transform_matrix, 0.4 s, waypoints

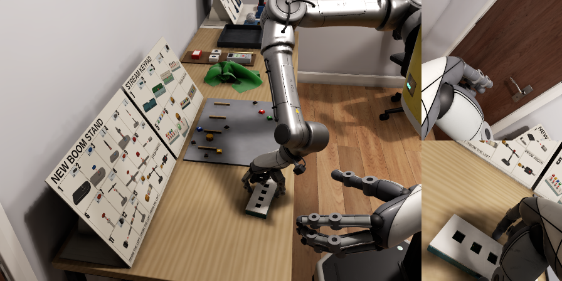R 502 70 25, -1 3 -100, 96 -29 -1, 40, tips 13 12 129, 17 90 130, 7 47 79, -11 43 70. L 439 466 387, 84 -51 -20, -50 -86 10, 104, tips 9 10 133, 25 -112 135, 6 -113 135, -11 -113 131. Base. Camera 558 898 794, 9 -81 -58, -100 -8 -3
right matrix: 0.291 0.957 -0.007 0.502 0.957 -0.290 0.027 0.070 0.024 -0.014 -1.000 0.025; gripper: 0.040; thumb: 0.013 0.012 0.129; index: 0.017 0.090 0.130; middle: 0.007 0.047 0.079; ring: -0.011 0.043 0.070
left matrix: 0.223 -0.498 0.838 0.439 -0.012 -0.861 -0.508 0.466 0.975 0.103 -0.198 0.387; gripper: 0.104; thumb: 0.009 0.010 0.133; index: 0.025 -0.112 0.135; middle: 0.006 -0.113 0.135; ring: -0.011 -0.113 0.131
base: 0.000 0.000 0.000

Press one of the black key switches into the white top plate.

right matrix: 0.291 0.957 -0.007 0.503 0.957 -0.290 0.027 0.069 0.024 -0.014 -1.000 0.048; thumb: 0.013 0.012 0.128; middle: 0.007 0.047 0.080; ring: -0.011 0.043 0.071
left matrix: 0.223 -0.498 0.838 0.439 -0.013 -0.861 -0.508 0.466 0.975 0.102 -0.199 0.387
